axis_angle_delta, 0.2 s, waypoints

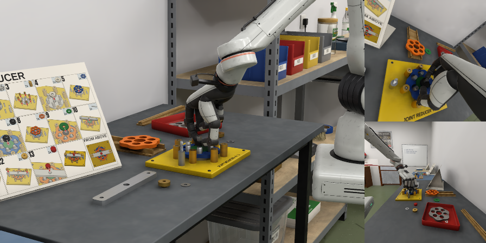R 486 133 46, 0 0 -100, 67 -75 0, 17, tips 25 40 155, 25 92 156, 9 63 89, -14 61 79, -31 59 72. Base. Camera 159 1693 501, 23 -94 -24, -97 -24 0

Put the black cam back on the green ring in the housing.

position: 0.0 0.0 0.9; gripper: 1.9; thumb: 0.0 -0.2 -0.1; index: 0.0 0.2 0.0; middle: 0.0 -0.1 0.0; ring: 0.0 0.0 0.0; little: 0.1 0.0 0.1
base: 0.0 0.0 0.0
